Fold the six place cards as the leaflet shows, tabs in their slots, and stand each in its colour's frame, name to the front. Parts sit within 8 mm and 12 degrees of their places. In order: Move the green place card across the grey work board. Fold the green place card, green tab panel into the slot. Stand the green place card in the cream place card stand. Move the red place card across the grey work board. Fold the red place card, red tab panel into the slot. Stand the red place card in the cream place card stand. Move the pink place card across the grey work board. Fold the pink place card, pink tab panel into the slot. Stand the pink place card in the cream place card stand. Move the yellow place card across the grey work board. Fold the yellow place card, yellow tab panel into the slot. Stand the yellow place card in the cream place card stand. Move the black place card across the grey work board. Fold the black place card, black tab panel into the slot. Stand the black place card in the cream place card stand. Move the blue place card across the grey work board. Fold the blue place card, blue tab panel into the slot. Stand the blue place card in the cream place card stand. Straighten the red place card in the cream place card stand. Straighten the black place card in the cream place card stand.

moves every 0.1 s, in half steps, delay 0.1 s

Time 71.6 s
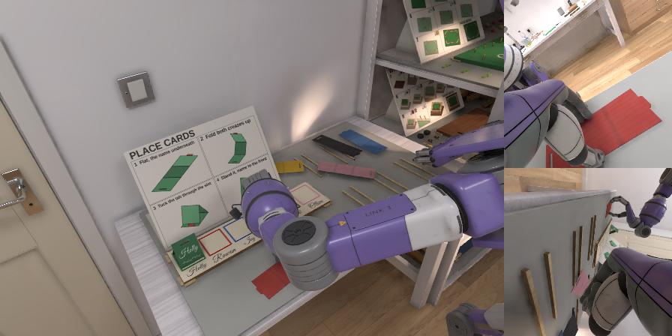C536 R619666472447550569422504438000t522544581i517547624m506544574r490540566e728608445 L505678383500600500438500578050t515486625i521422625m504420625r488423622e512612339

Lt500496500i500502500m500499500
Lt500496499
Li500503500
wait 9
L498502501
L498500501
L498498501
L498494501
L500492500
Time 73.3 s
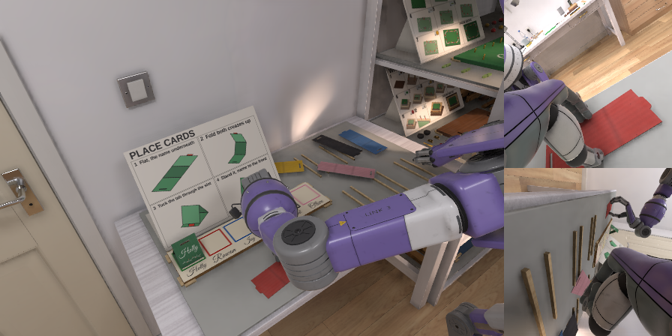C536 R619666472447550569422504438000t522544581i517547624m506544574r490540566e728608445 L505678384500600500438500578050t515485624i521422626m504419625r488424622e512612339

L500490500
L500490500
L500490500
L500490500
L498492501
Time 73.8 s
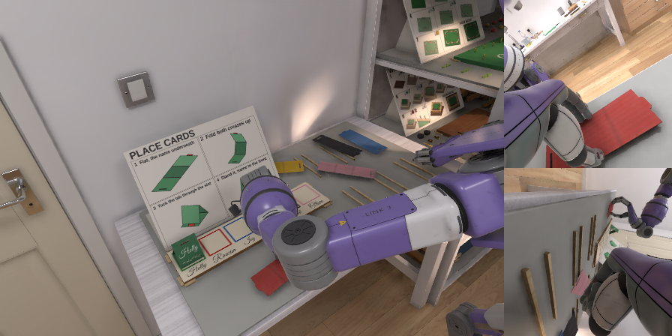C536 R619666473447550569422504438000t522544581i517547624m506544574r490540566e728608445 L505675384500600501438500578050t515486624i521422626m504419625r488424622e512611338

hold
hold
hold
L503498500500498500500
L505496504500492500500
L511492509500484500500
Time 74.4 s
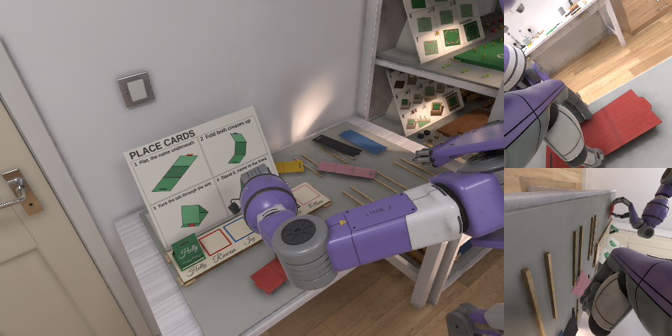C536 R619666473447550569422504438000t522544581i517547624m506544574r490540566e728608445 L505674384500600501437500577050t515485624i521422626m504419625r488424622e512611338

L516486516500476500500
L519484521500472500500
L520484522500468500500
L522486521499466498500
L521488520499468498500t501497500
